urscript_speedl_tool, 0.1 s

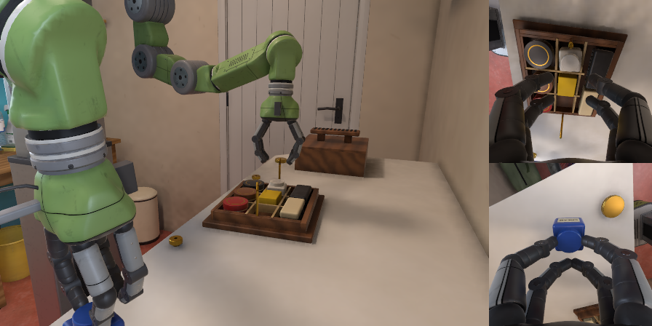R -141 226 301, 6 99 9, -74 -1 67, 30, tips 19 -24 146, 18 22 147, -18 7 146, -18 -4 146. L 82 206 817, -3 100 -9, 97 1 -23, 47, tips 18 32 147, 18 -32 147, -18 -32 147, -18 32 146. Base. Camera 333, 0 26 97, 100 0 0

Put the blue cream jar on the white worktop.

speedl(in_tool([0.012, -0.004, 0.116, 0.00, 0.00, 0.00]), a=5) # right
rq_move(224) # right
set_thumb([0.000, 0.000, 0.000]) # right
set_index([0.000, 0.000, 0.000]) # right
set_middle([0.000, 0.000, 0.000]) # right
set_ring([0.000, 0.000, 0.000]) # right
speedl(in_tool([0.003, -0.001, 0.140, 0.00, 0.00, 0.00]), a=5) # left
rq_move(159) # left
set_thumb([0.000, 0.000, 0.000]) # left
set_index([0.000, 0.000, 0.000]) # left
set_middle([0.000, 0.000, 0.000]) # left
set_ring([0.000, 0.000, 0.000]) # left
set_base([0.000, 0.000, 0.00])
